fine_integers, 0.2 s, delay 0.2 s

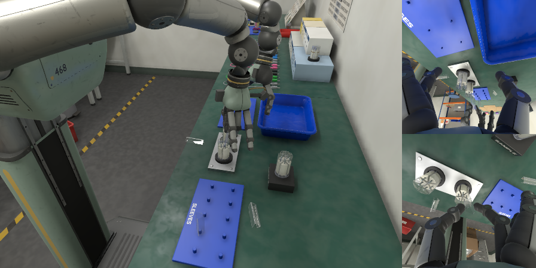R 479 136 130, -10 -9 -99, 50 -87 2, 15, tips 0 -17 145, 23 96 135, 0 16 147, -23 95 136. L 529 346 106, -15 -34 -93, 92 -39 0, 105, tips 0 62 145, 23 -102 129, 0 -61 147, -23 -102 129. Base. Camera 560 -491 568, -21 79 -58, 97 24 -3
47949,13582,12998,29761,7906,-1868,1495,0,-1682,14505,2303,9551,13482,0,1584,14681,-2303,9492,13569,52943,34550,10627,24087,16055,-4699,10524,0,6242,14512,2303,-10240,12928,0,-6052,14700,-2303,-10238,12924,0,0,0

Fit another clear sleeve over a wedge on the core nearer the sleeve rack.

48022,13680,12794,29716,7998,-1899,11,0,-1467,14424,2303,9613,13426,0,1202,14644,-2303,9864,13217,52947,34566,10619,24098,16062,-4690,10601,0,6278,14503,2303,-10232,12936,0,-6128,14686,-2303,-10231,12933,0,-25,1
